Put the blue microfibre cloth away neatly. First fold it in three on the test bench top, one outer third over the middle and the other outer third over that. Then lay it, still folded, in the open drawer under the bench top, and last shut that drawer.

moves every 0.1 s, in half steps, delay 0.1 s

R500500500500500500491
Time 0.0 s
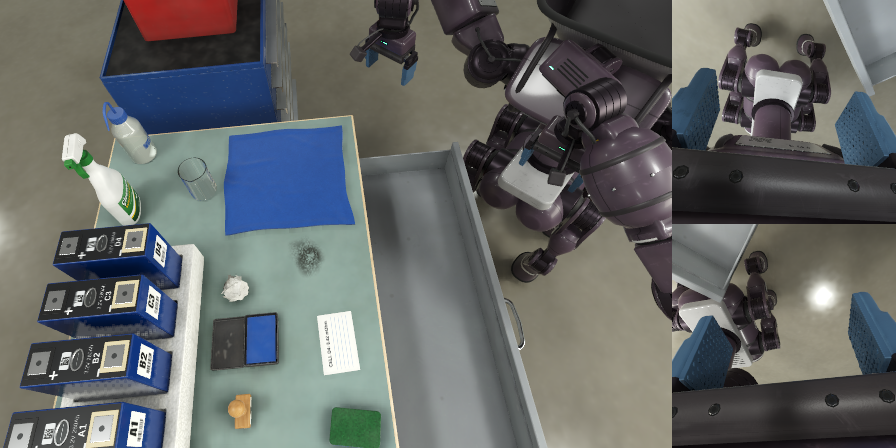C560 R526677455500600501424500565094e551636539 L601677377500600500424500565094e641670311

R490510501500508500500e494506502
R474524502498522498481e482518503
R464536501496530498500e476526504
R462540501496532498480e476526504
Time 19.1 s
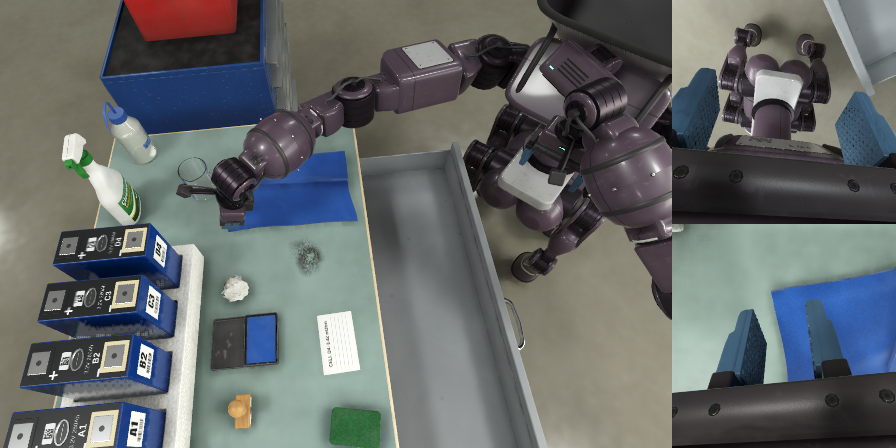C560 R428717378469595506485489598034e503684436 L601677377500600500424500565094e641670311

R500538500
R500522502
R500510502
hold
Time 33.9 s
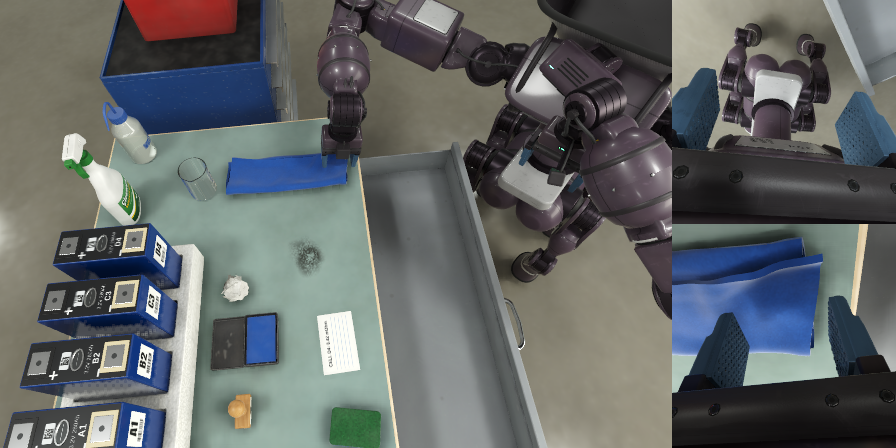C560 R493722422487599498599513508064e506672508 L601677377500600500424500565094e642670311

R498526500
R500512498
hold
R500502500
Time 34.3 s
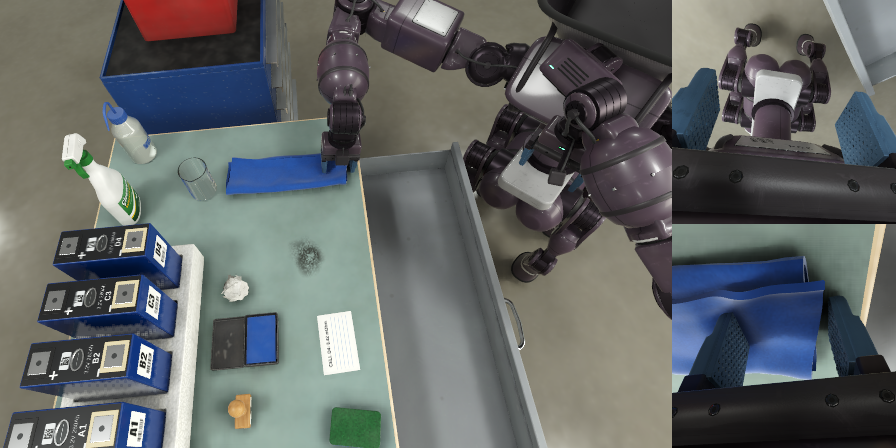C560 R493726422487599498599513508064e505673508 L601677377500600500424500565094e642669311

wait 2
R500502500
R500504500
hold
R500504500
R500504500500500500460
R500504500500500500460
R500504500500500500460
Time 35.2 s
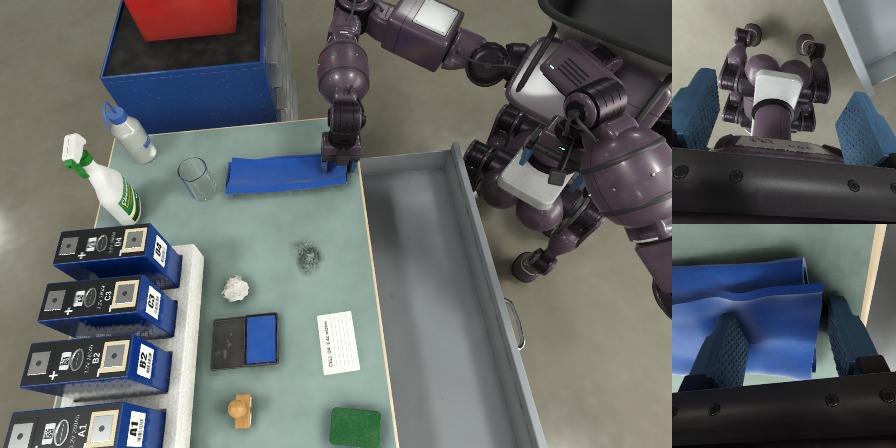C560 R493726422487599498599513508064e505673508 L601677377500600500424500565094e642670311

hold
R500504500500500498490
R500506500500500498490
R500506500502500498490
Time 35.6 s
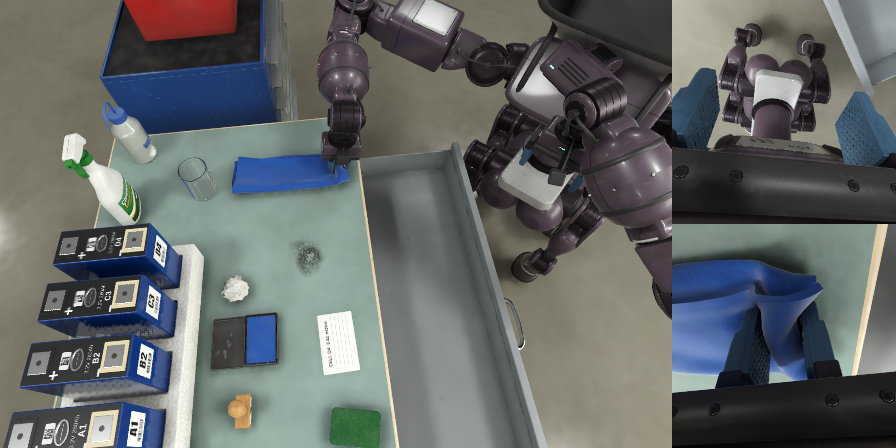C560 R493726422487599498599513508032e505673508 L601677377500600500424500565094e642669311

R500506500502500498490
R500506500500500498490
R502508500500500498491
R502508500500500500491
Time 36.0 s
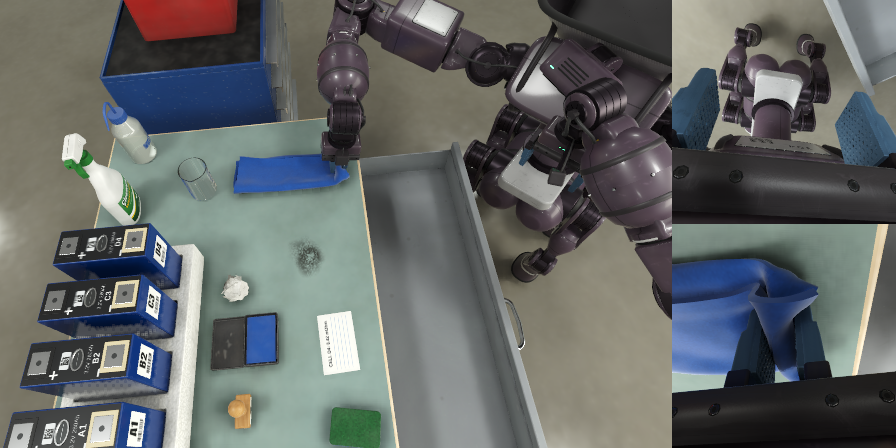C560 R493726421487599498599514508019e505673508 L601677377500600500424500565094e642670311

R500506500500500500490
hold
R502506500500500498492
R502508500500498498493
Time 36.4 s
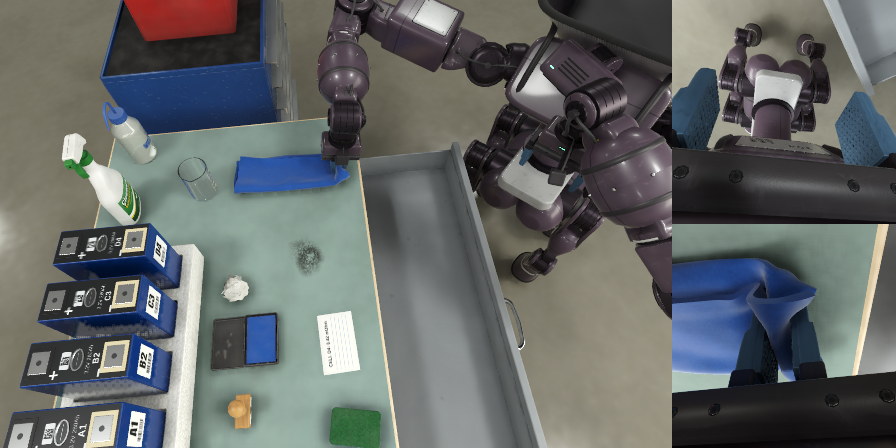C560 R493725422486599498599514508013e505673508 L601677377500600500424500565094e642670311

R502508500500498498494
R502506500502500498494
R502506500502500498494
R500508500500500498500
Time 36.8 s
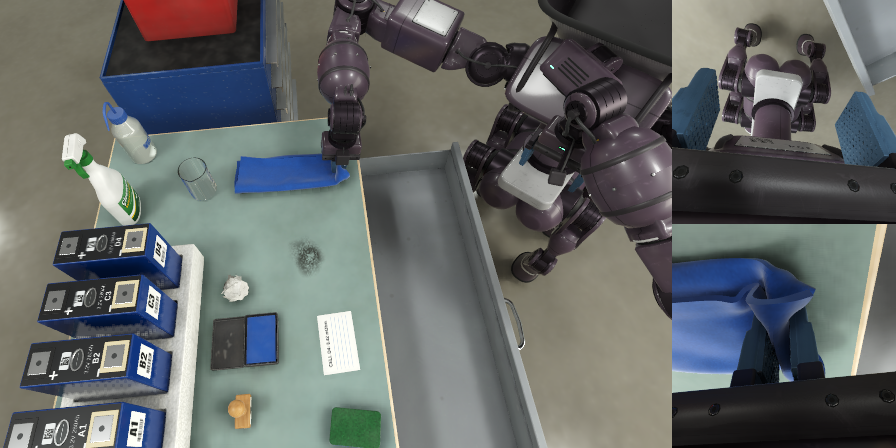C560 R493725422486599499599514509012e505673508 L601677377500600500424500565094e642670311

hold
hold
R500476500500506498500
R500448500500512498500
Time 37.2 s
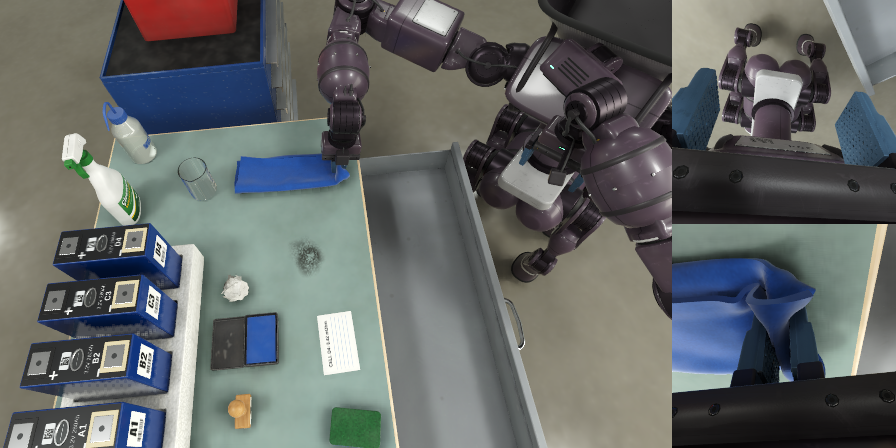C560 R493724422487599499599513507012e506672508 L601677377500600500424500565094e642670311

R504424500498518498500
R508410501498522498500
R512404499498530498500
R516406499500536498500
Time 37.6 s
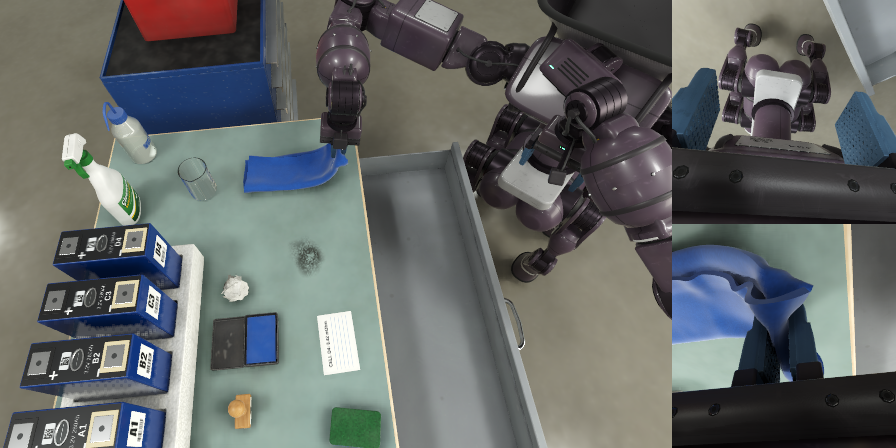C560 R495705422488599499599511490011e506671507 L601677377500600500424500565094e642669311

R516406499500536498500
R518408499498536498500
R516428501498528498500
R512452501500520498500
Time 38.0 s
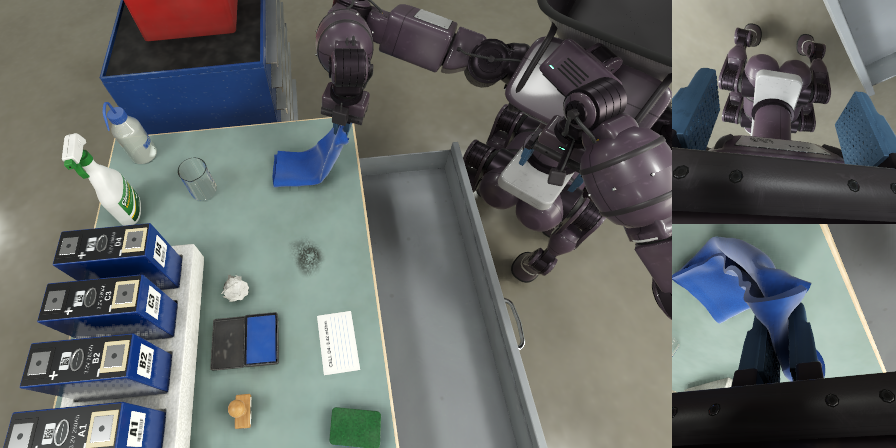C560 R498686422490599501594510466011e503673502 L601677377500600500424500565094e642669311

R510464501500518498500e495494486
R510466501500516498500e501480492 Le502500498
R514464501498516500500e504470496 Le500500500
R520468502498518500500e506470500 Le500500500
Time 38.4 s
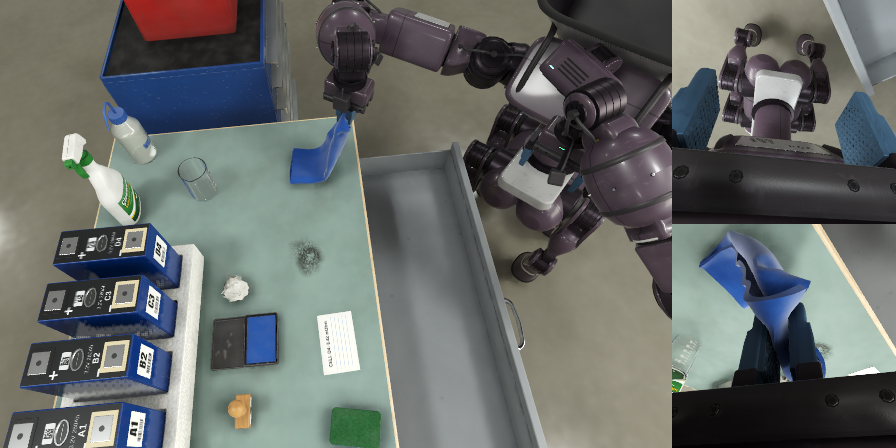C560 R501677422491600501588509453011e503669499 L601677377500600500424500565094e642669311

R522470502498520498500e506470500 Le500500500
R524472502500520498500e506470500 Le500500500
R532472501500522498500e508472499
R544472501498530498500e508474499
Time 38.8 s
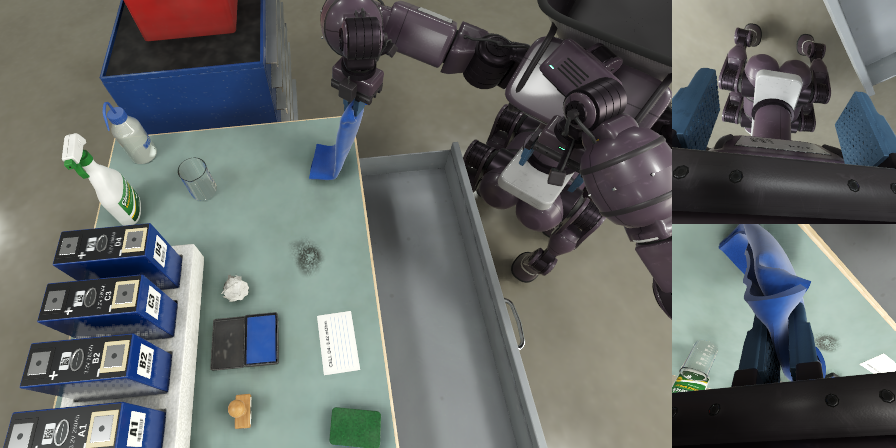C560 R507672422492600502581508442011e504663499 L601677377500600500424500565094e642669311

R558478503496536496500e506478496
R566488501498538496500e502486494
R572498502498538496500
R578504502498536498500
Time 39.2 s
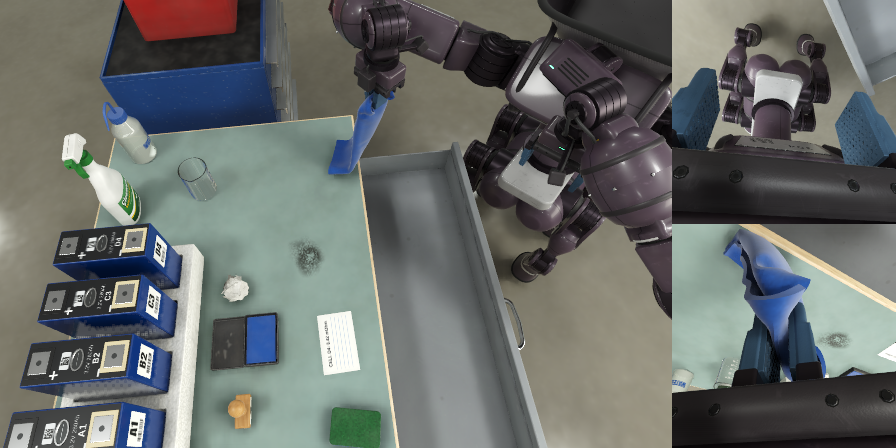C560 R520669423495600502563505422011e505659498 L601677377500600500424500565094e642669311

R582510502498536498500
R582518500498538496500
R572528500498538496500
R560538497498536496500
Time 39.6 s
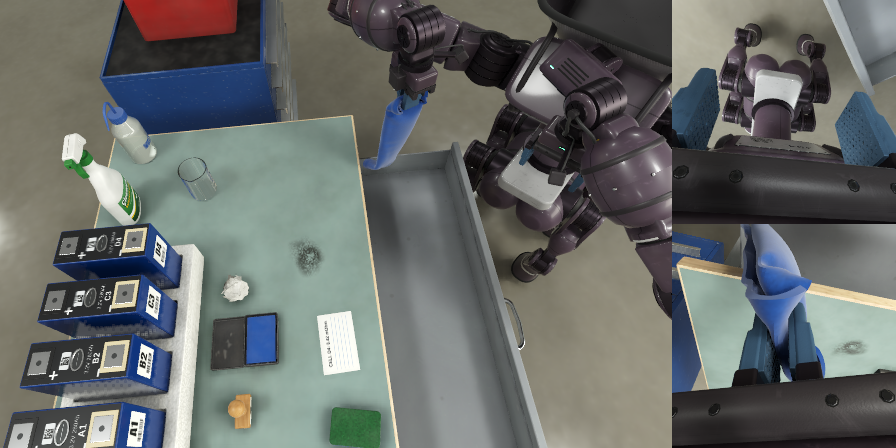C560 R538672423497600502539503408011e504658495 L601677377500600500424500565094e642669311

R547552494498534496500
R527570490498530498500
R511582485496528498500
R506586478496526498500e496514502
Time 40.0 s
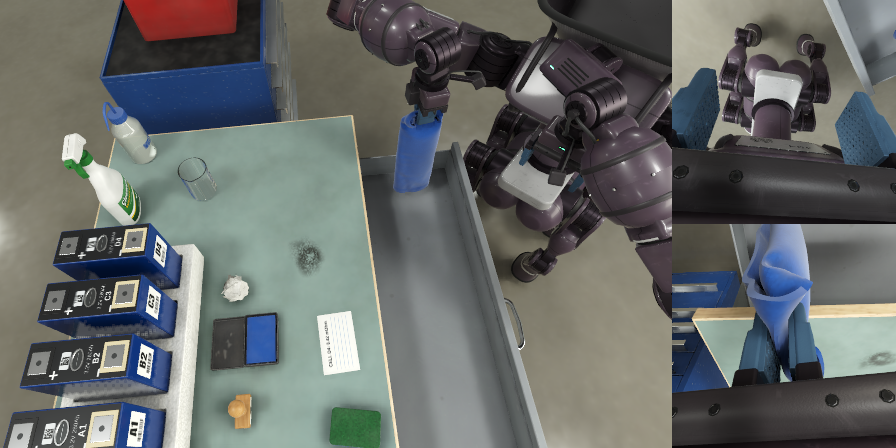C560 R544687421499600501517501401011e503660494 L601677377500600500424500565094e642669311

R505582468494520498500
R504578454490510497500
R505576442488502499500
R505574434486500499500
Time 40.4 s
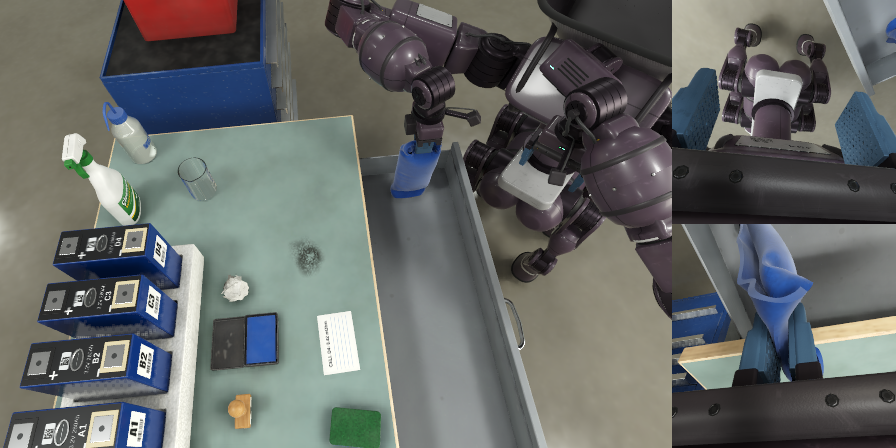C560 R546707410501600494508494401011e501664488 L601677377500600500424500565094e642669311

R507574430486500499500
R505576430486500499500e488524443
R505576430486500499500
R509572433484500499500
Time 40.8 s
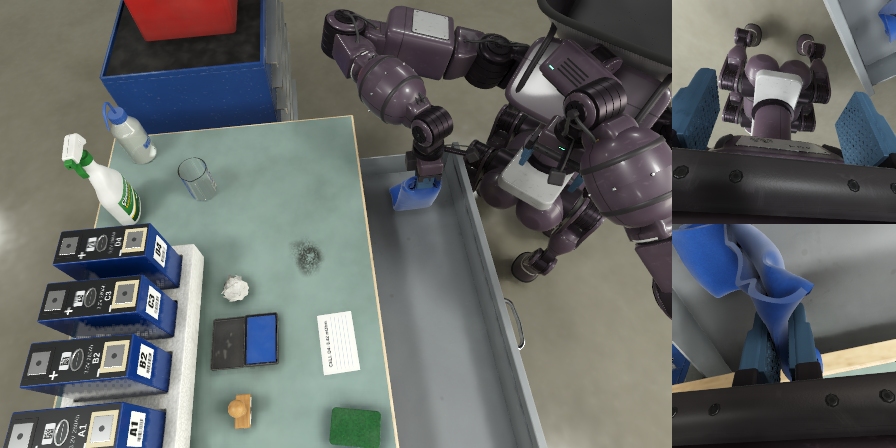C560 R547723395502599485508485401011e498670475 L601677377500600500424500565094e642669311

R509572433484500501500
R507570430486500501500
R505566430488500499500
R505558434490500499500
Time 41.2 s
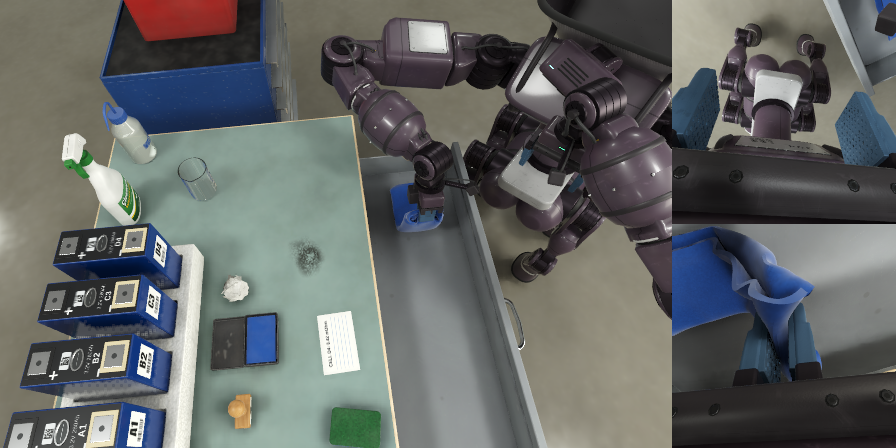C560 R549736382502597477508477403011e497679462 L601677377500600500424500565094e642669311

R505550438e507530442
R505544438e509524440
R505540436e511526443
R505540438e512528445
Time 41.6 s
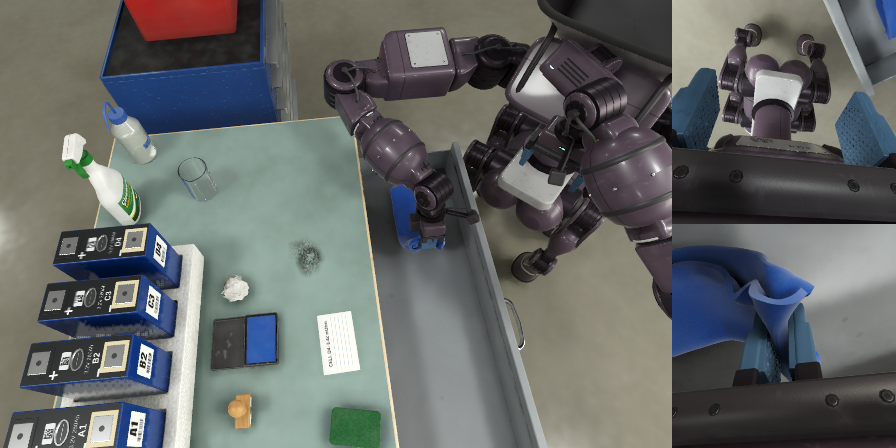C560 R550747369502597475508475403011e499686449 L601677377500600500424500565094e642669311

R505538440
R503540440
R502538444498500500500
R502534450
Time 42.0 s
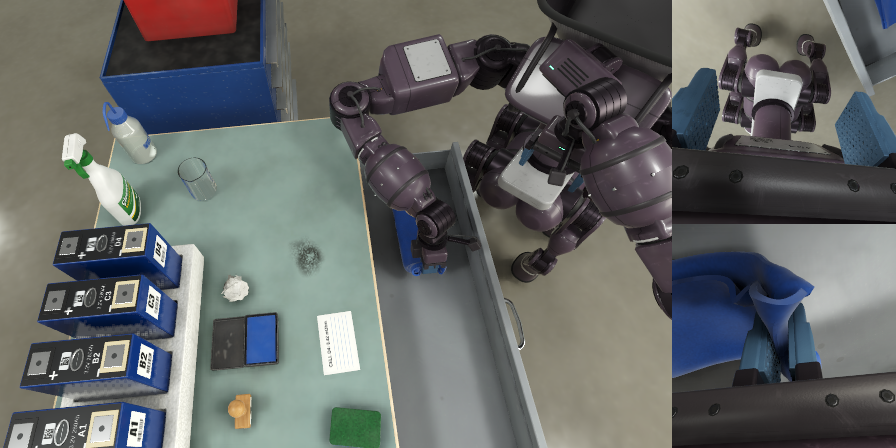C560 R550755356502597475508475403011e503692438 L601677377500600500424500565094e642669311

R503526462498500500540
R502512480
R500502496
hold
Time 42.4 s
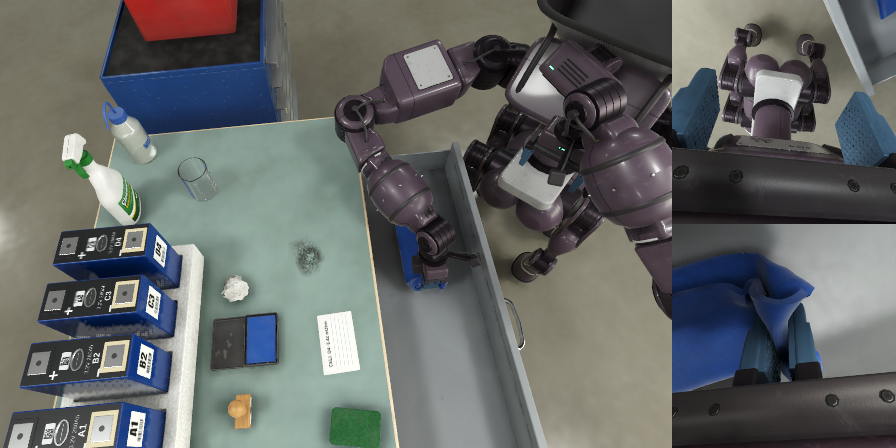C560 R551759351503597475508475404019e505695434 L601677377500600500424500565094e642669311

hold
hold
hold
R500500500
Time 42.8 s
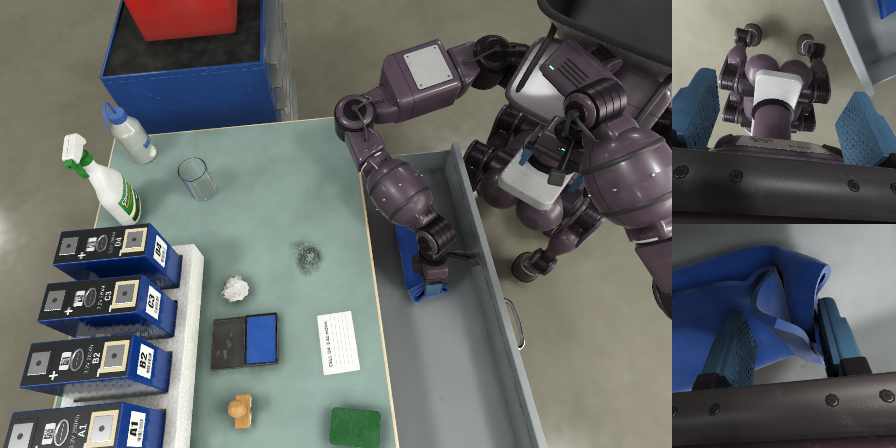C560 R551759351502597474508474404051e505695434 L601677377500600500424500565094e642669311

hold
hold
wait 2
R504500476 L501526490498512502487e523502490
R506500452 L504552478498526506473e550504480
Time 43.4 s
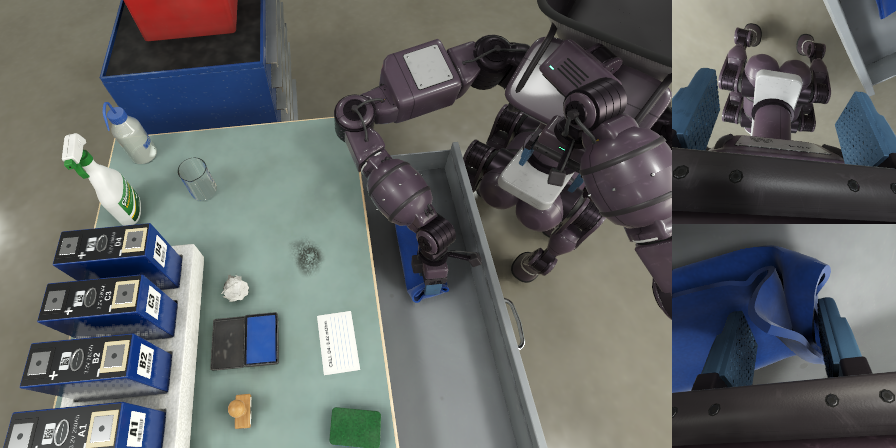C560 R551759349503597474508474404051e505695433 L601679377500600500426500567094e644669311

R509498439 L508566469497534508500e564506475
R505490440502500500500 L508568471497536508460e566504479
R504462454508500501500 L506568470495534508460e566504481
R502432472516500503500 L508568469495534508460e559514485
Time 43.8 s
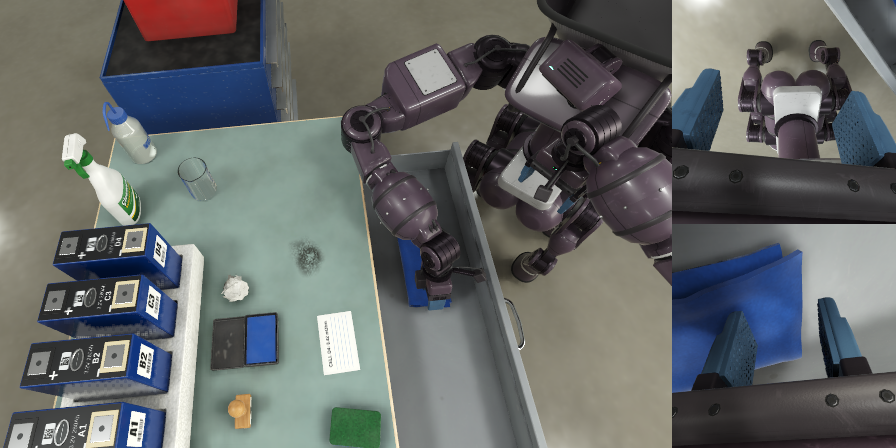C560 R552757338503597476508476403051e511694423 L602692371495600498443498582075e657671306

R501414488520500504500 L510568471497536508471e555534484
R498410500524498502500 L508572473498536506469
R497410516524498502500 L504572472496536506500
R499412534522496502511 L502570476495536508461
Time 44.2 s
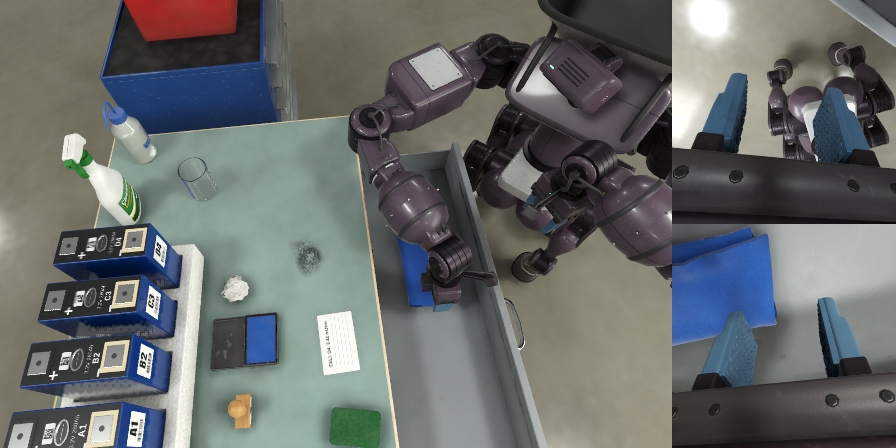C560 R552739336501600491509491401051e514684418 L604707365489599498468498595042e668680303

R500420556514490501500e486448525 L500570480497534510500
R500434572506484500520 L497572482497530512500
R499446586502482500500 L493576483496518520500
R501456588502482500529 L489576487496506528500
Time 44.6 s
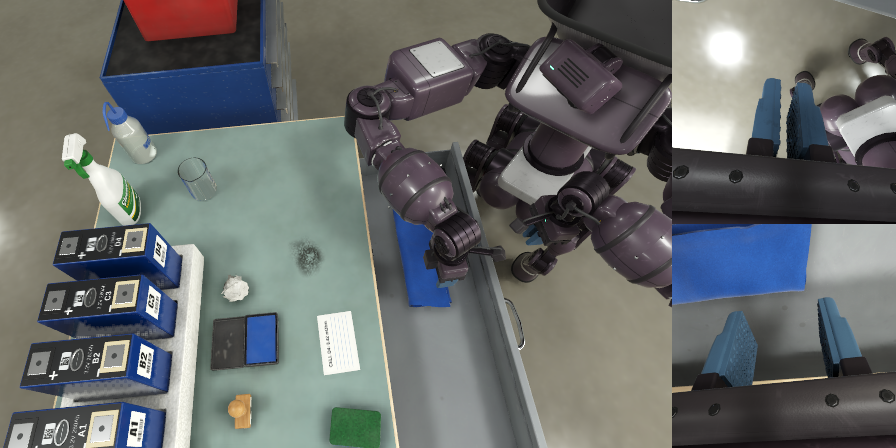C560 R552722349500600500517499402056e509674427 L603723360480598499491499600010e677691302

R503468568500486500500 L491558491496502526500e540534503
R500480546500490500500 L492538495499500518500e530520502
R499486536502492500500 L494530498499498514500e522524502
R501486534502494500500 L496530498499500514500e517554509
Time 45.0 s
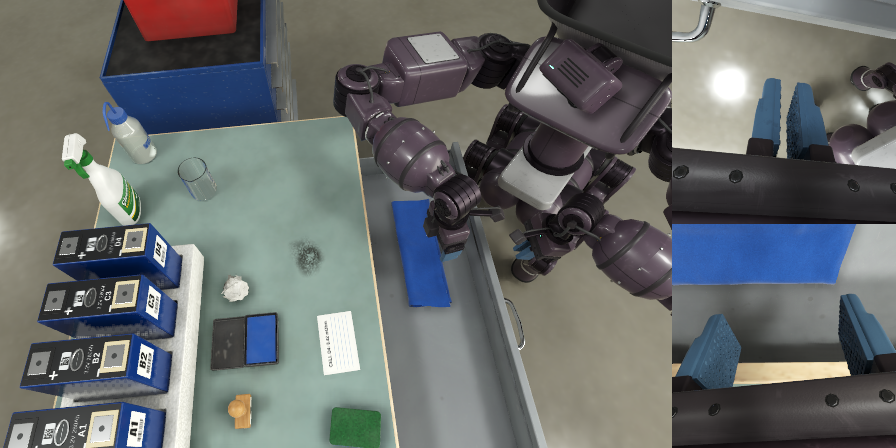C560 R552715363500600500527500404080e505671436 L601736359463593497492500600010e684698302

R499484532500494500500 L494530498499500512500e519592516
R501482534500492500509 L492532497499500514500e520622528
R500480546500490500500 L490540497499498518500e529624538
R500478556500490500500 L490552497498498522500e539596537
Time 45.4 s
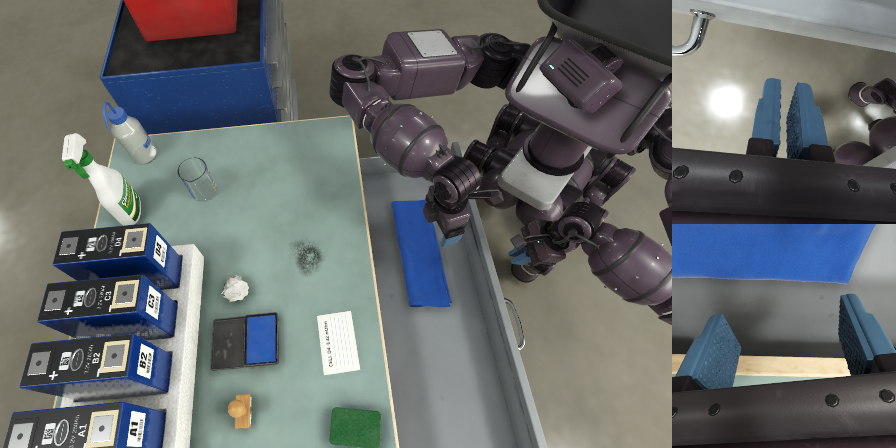C560 R553712370500600500532500405080e503669443 L600742358455589497493500600010e689721308

R499472562500488500515 L488554499498500524500e544562530
R501472562502488498500 L486556499498500526500e546546528
R502476556502490498500 L486554497498500524500
R501484534500492500500 L492534499499500516500
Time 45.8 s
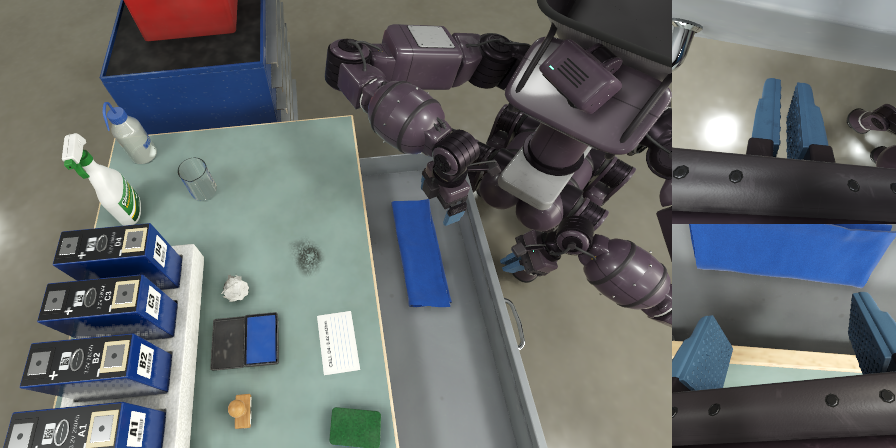C560 R553706385500600500541500409094e501666454 L597755357438579496492500600010e698732314

L498512502
R500500500
hold
L498500500
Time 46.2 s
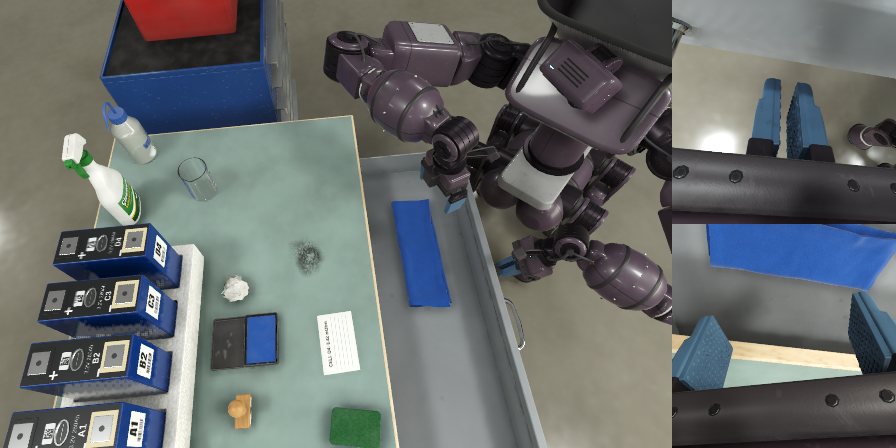C560 R553705386500600500542500409094e500666455 L596756358436577496492500600010e700734315

L482500499500500504500
L466502497499500508500
R498502500 L460502497499500510500
L458500497499500510500
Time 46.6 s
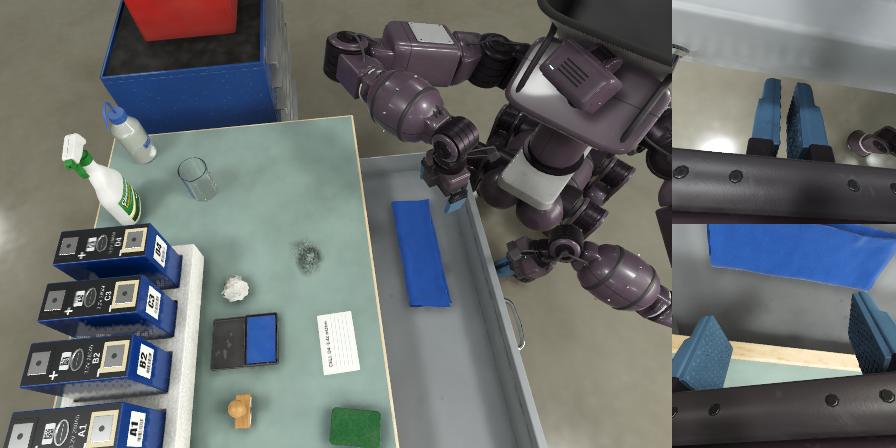C560 R553705386500600500542500409094e500666455 L590757357432573495493499600010e696737316

L442500493497500512500
L420500492499500514500
R498502500 L408500491499500516500
L408500491499500518500
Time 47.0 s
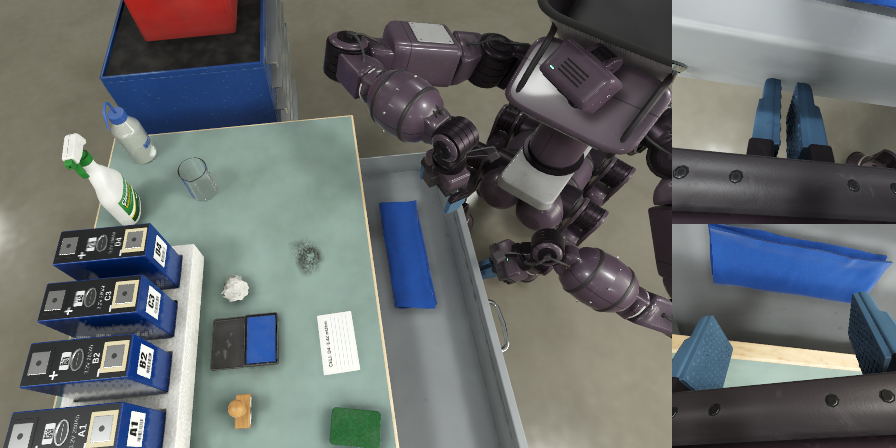C560 R553705386500600500542500409094e500666455 L573757356425566494493500600010e686743318

L410502493499500518500e438522517
L410502495499500516500e436518517
L410502497499500516500e436520521
L410500497499500516500e436520523
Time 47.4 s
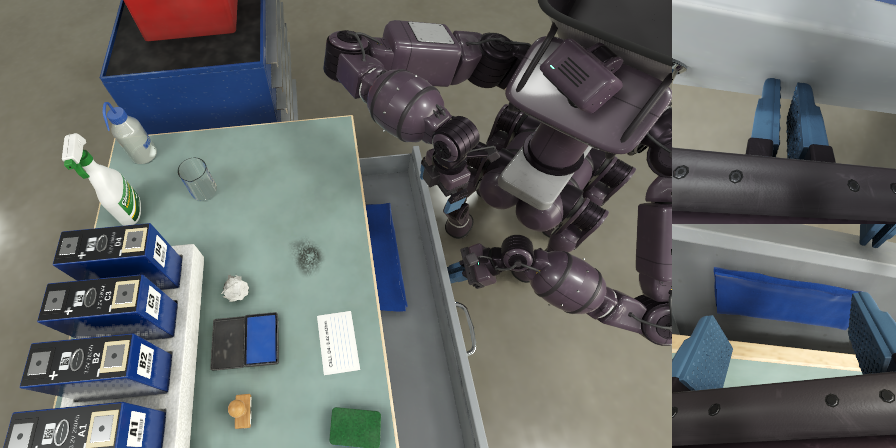C560 R553705386500600500542500409094e500666455 L554757354417556494492500600010e672747323

L410500497499500516500e436516525
L410498497499500516500
L412500497499500516500
L412500495499500518500
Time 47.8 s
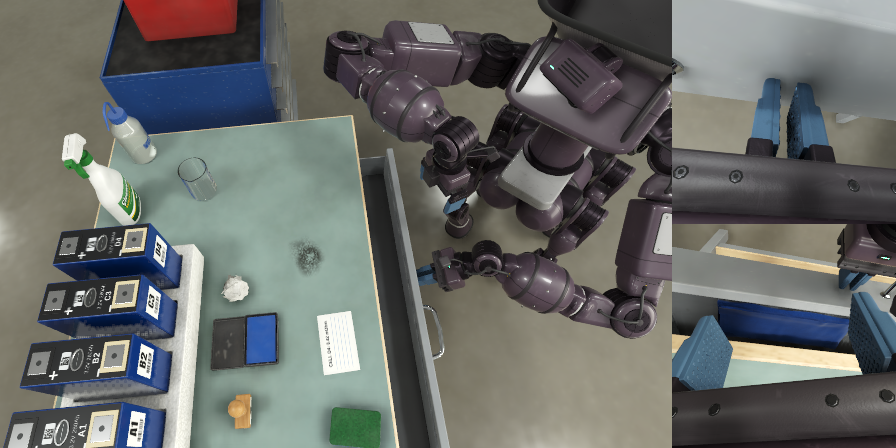C560 R553705386500600500542500409094e500666455 L537757353412547493492500600010e659751328

L412502495499500518500
L412502493499500516500
L412500493499500516500
L414498491499500516500
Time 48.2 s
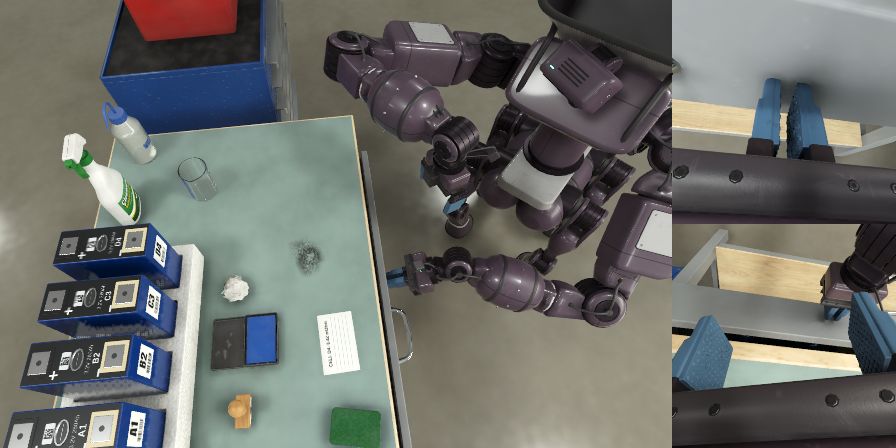C560 R553705386500600500542500409094e500666455 L517757352407535493493500600010e645752336

L420496492499500514500
L431496491499498512500e444486526
L458496493499498508500e467488515
Le490494505
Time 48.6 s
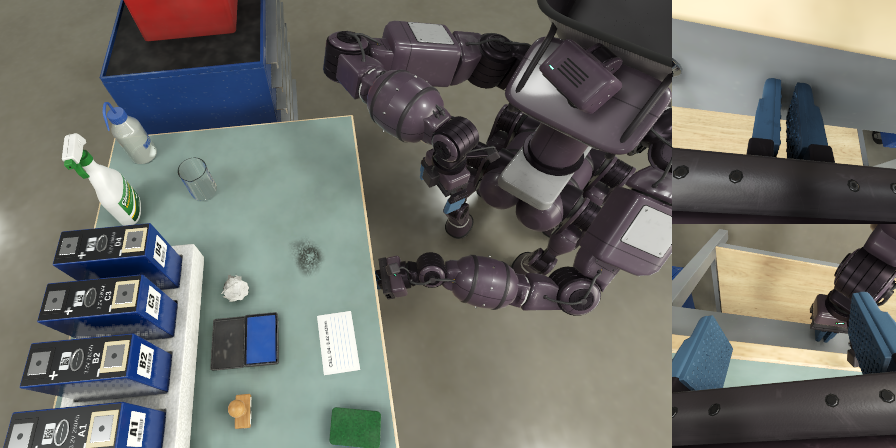C560 R553705386500600500542500409094e500665455 L503756350404526492492500600010e634750342

L502500498500500500500
hold
L504500500500500498515
L524494502
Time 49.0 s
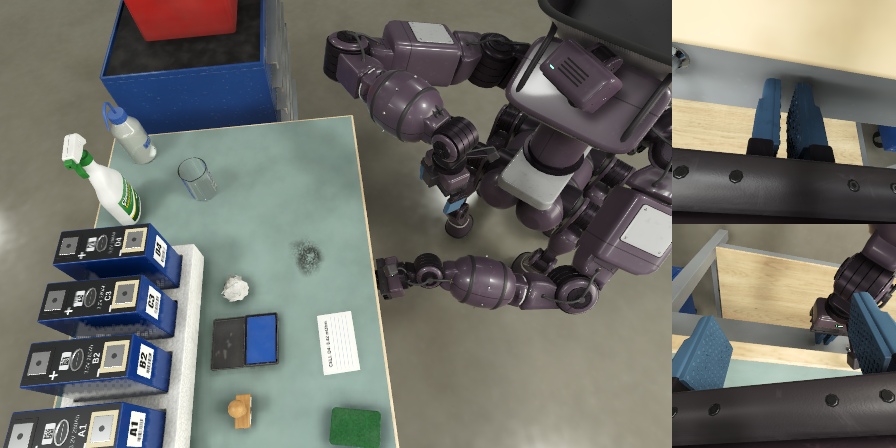C560 R553705386500600500542500409094e500666455 L503757351404527493492500600010e634750341

L546488502500500496533
L560488501500500494500
L566484501501500492534
L568486503501500492500
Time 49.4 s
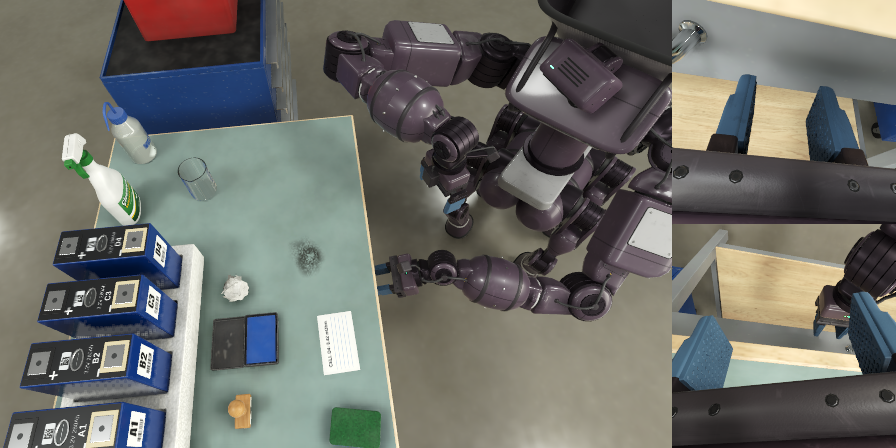C560 R553705386500600500542500409094e500665455 L515754351405530493492500600056e644751336

L568486505500500494523
L568486507500500494500
L568484505501500492518
L564486505501500492500
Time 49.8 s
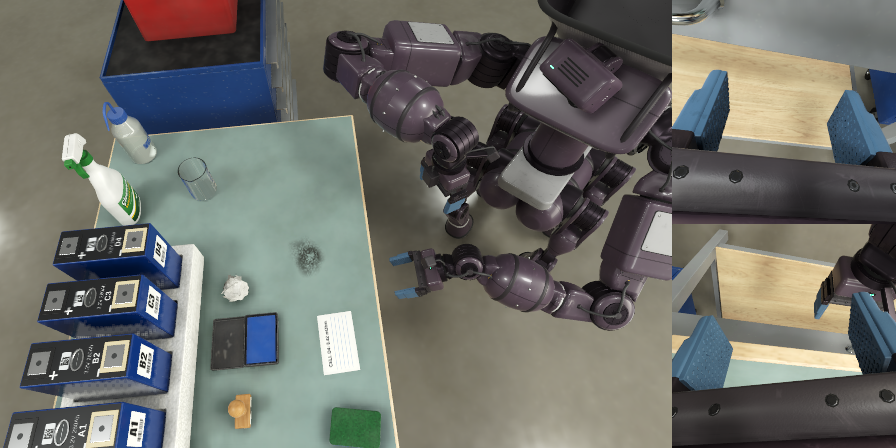C560 R553705386500600500542500409094e500665455 L530750352407535492492500600093e655752331

L554486506500502494500
L532492505
hold
hold
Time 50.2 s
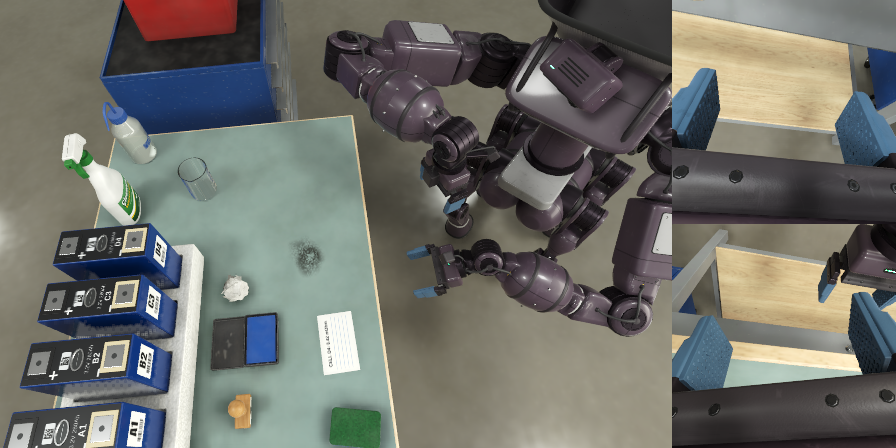C560 R553705386500600500542500409094e500665455 L538749353408538493493500600094e661751328

hold
hold
hold
hold
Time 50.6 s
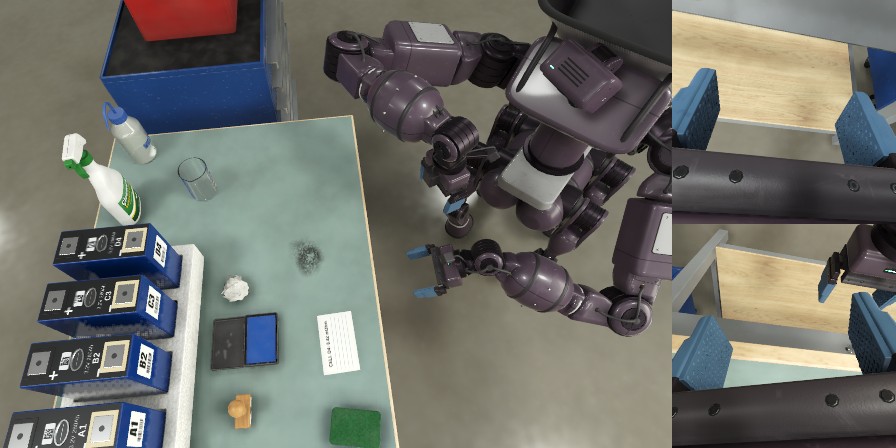C560 R553705386500600500542500409094e501665455 L538748353408538493493500600094e661751328

hold
hold
hold
hold
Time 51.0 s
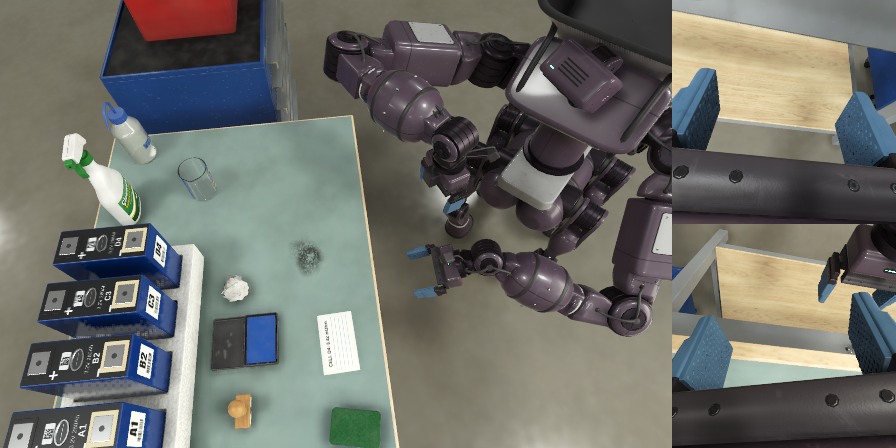C560 R553705386500600500542500409094e501665455 L538748353408538493493500600094e661751328

done
